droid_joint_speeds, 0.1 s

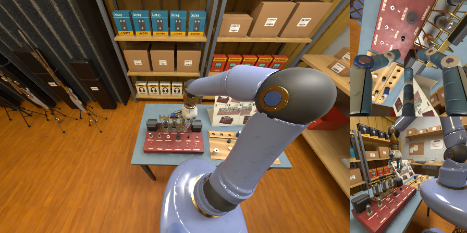R joints 39 15 58 122 -17 51 35, 411 79 227, 1 0 -100, 99 -10 1, 33, tips 0 -24 146, 21 12 147, -21 12 147. Torso joints 595. Base. Head 0 52. Camera 15 151 792, 61 0 -79, 0 -100 0

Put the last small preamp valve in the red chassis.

[0.65, -0.05, -0.07, 0.04, 0.11, -0.04, -0.76, 0.77, 0.000, 0.000, 0.000, 0.000, 0.000, 0.000, 0.000, 0.000, 0.000, 0.004, 0.000, 0.000, 0.00, 0.00, 0.00]
